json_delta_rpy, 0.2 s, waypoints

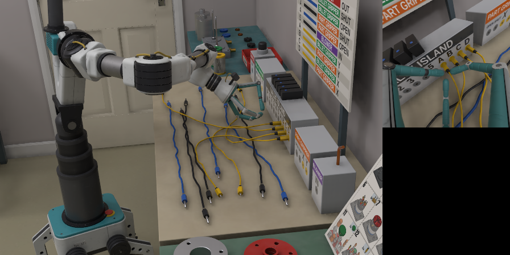R 602 -479 78, 66 -53 -54, -72 -22 -66, 18, tips 0 -12 165, 15 8 168, -16 8 168. Base. Camera -250 -1906 877, 33 83 -45, 91 -40 -6

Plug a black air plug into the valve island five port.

{"arm": {"position": {"x": -12.8, "y": 6.6, "z": 13.5}, "rotation": {"roll": -0.3, "pitch": 0.2, "yaw": -0.6}, "grip": 0.15, "thumb": {"thumb_x": 0.0, "thumb_y": -6.6, "thumb_z": 1.7}, "index": {"index_x": 3.2, "index_y": 2.3, "index_z": -0.1}, "middle": {"middle_x": -1.9, "middle_y": 2.0, "middle_z": -0.9}}, "base": {"forward": 0.0, "left": 0.5, "turn_left": 0.0}}
